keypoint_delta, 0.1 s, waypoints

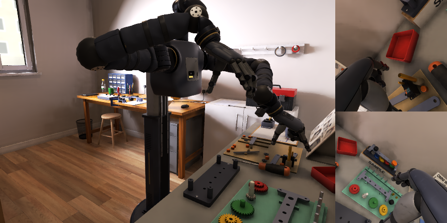R 171 74 574, 0 100 0, 81 0 -59, 96, tips 15 -12 123, 21 106 124, 4 106 125, -13 107 122, -28 104 102. L 467 304 743, 17 97 18, -79 3 61, 71, tips 15 11 123, 15 -106 124, 6 -44 79, -10 -40 66, -21 -39 60. Base. Camera 388, 0 22 97, 100 0 0

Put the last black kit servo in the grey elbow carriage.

R500500501500500499500500499t500500500 L500500501496501500504500496t500501500i500501500m500500496r500500500l500500500 B500500501
